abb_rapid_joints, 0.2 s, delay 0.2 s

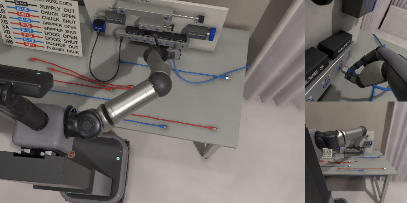R joints 111 58 26 92 39 54 -9, 536 -442 857, 56 -2 -83, -5 -100 0, 1, tips 15 29 104, 13 48 105, 6 38 53, -8 36 46. Torso joints 795. Base. Camera -178 -425 2281, 30 4 -95, 9 -100 -2
MoveAbsJ [111.0,58.4,25.9,92.0,38.7,54.2,-8.8], vmax, fine, tool0;
g_MoveTo 1.4;
Set_thumb [14.8,29.0,104.3];
Set_index [13.3,48.3,105.3];
Set_middle [5.6,37.8,52.8];
Set_ring [-8.2,35.7,46.5];
Set_torso [795.0];
Set_base [0.0,0.0,0.0];

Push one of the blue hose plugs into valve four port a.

MoveAbsJ [110.8,58.1,26.0,91.8,38.8,54.1,-8.7], vmax, fine, tool0;
g_MoveTo 0.0;
Set_thumb [17.5,49.2,96.2];
Set_index [17.1,28.0,95.6];
Set_middle [5.6,37.6,53.3];
Set_ring [-8.2,35.8,46.4];
Set_base [0.1,0.0,0.0];
